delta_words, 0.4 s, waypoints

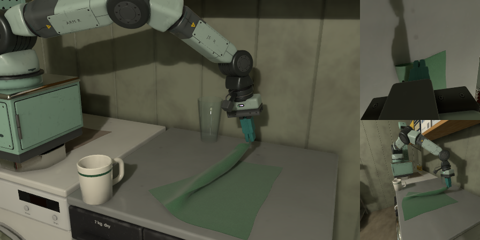R 208 360 940, 25 97 1, 87 -22 -43, 2. Camera 440, 0 31 95, 100 0 0

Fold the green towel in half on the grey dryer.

R right 45 down 45 near 14 tipnear 1 tipright 7 close 2
